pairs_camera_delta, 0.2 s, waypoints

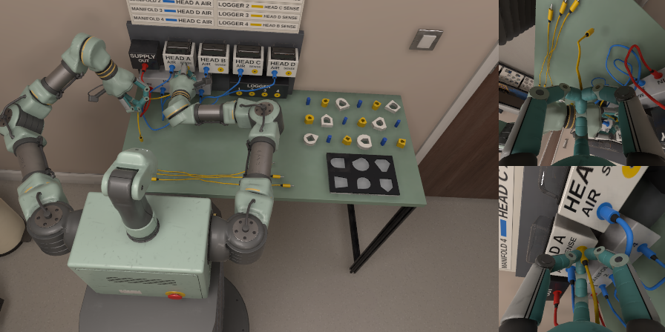R -223 -330 1362, -3 -71 70, -12 70 70, 5, tips 0 -9 145, 11 7 146, -9 4 145. L -341 -190 1231, 38 50 78, -79 -27 56, 0, tips 0 7 133, 6 -4 133, -6 -5 133. Base. Camera 2035, 5 -53 -85

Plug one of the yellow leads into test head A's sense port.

R: position x=+0 y=+1 z=+0 rotation rx=-0.1 ry=+0.0 rz=-0.1 grip=+14 thumb thumb_x=+0 thumb_y=+21 thumb_z=-13 index index_x=-28 index_y=-16 index_z=-21 middle middle_x=+28 middle_y=-14 middle_z=-22 | L: position x=+0 y=+0 z=+0 grip=+10 thumb thumb_x=+0 thumb_y=-15 thumb_z=-13 index index_x=-20 index_y=+12 index_z=-20 middle middle_x=+20 middle_y=+12 middle_z=-20 | base forward=+0 left=+0 turn_left=+0.0
